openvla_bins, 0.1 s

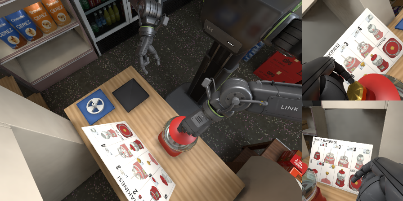R 3 -135 574, 43 75 50, -75 60 -26, 33, tips 13 8 105, 13 71 106, 5 37 63, -9 34 56, -18 33 50. L 126 91 505, 3 40 92, 85 -49 19, 27, tips 11 -12 105, 12 -66 105, 6 -37 54, -8 -35 49, -18 -35 44. Base. Camera 1667, -1 -40 -92

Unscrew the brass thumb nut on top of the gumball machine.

128 128 128 128 128 128 107 128 128 128 128 128 128 128 128 128 128 128 128 128 128 128 128 128 128 128 145 165 96 128 128 128 128 129 129 128 128 130 128 128 129 128 128 128 128 128 128
